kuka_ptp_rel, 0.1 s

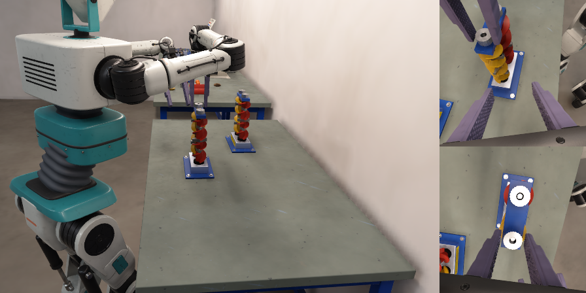R joints 101 21 -89 82 -80 96 -165, 497 -77 258, 0 0 -100, -73 68 0, 40. L joints 86 26 -80 69 -61 85 -73, 509 41 234, -25 -53 -81, -91 42 0, 67. Torso joints 363. Base. Camera -541 -990 629, 74 57 -37, 62 -78 5

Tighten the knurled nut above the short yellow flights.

R: PTP_REL {A1 -0.03, A2 0.05, A3 -0.02, A4 0.08, A5 -0.02, A6 -0.04, A7 0.03}
